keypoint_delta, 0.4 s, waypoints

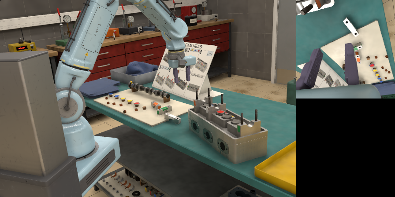R 89 330 1194, 0 100 0, -94 0 -35, 40. Base. Camera 535, -3 32 95, 100 9 0

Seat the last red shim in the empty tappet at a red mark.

R398529623500500500500500500 B500500500
